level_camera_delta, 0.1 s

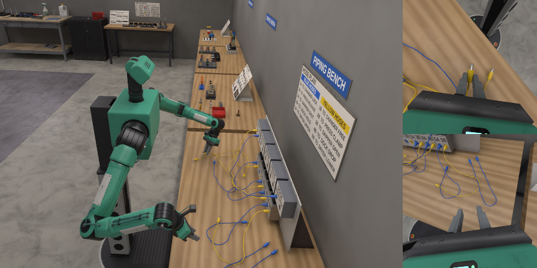R 5 968 848, 56 79 26, 42 0 -91, 33. L 69 1080 1637, -33 91 -26, -64 -1 77, 14. Base. Camera 1184, 2 50 87, 100 -3 0

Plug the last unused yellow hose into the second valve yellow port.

R500500500 L522481480499472500486 B500500500
